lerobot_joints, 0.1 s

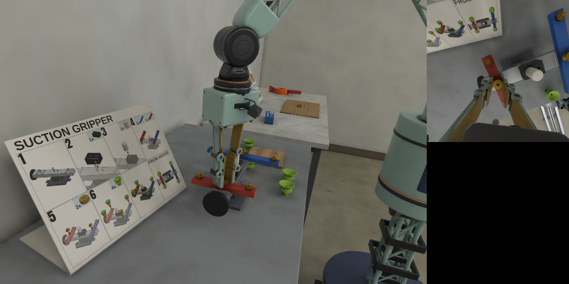R joints 53 48 97 0 35 68, 523 -658 123, 0 0 -100, -86 51 0, 28. Torso joints 240. Base. Camera 1178 -485 500, -88 -28 -38, -33 94 6
{"j1.pos": 53.1, "j2.pos": 48.1, "j3.pos": 96.5, "j4.pos": -0.1, "j5.pos": 35.4, "j6.pos": 67.8, "grip.pos": 16, "t1.pos": 240.0, "forward.pos": 0.0, "left.pos": 0.0, "turn_left.pos": 0.0}

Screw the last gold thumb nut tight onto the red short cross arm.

{"j1.pos": 53.1, "j2.pos": 48.1, "j3.pos": 96.5, "j4.pos": 0.0, "j5.pos": 35.4, "j6.pos": 88.3, "grip.pos": 10, "t1.pos": 239.9, "forward.pos": 0.0, "left.pos": 0.1, "turn_left.pos": 0.0}
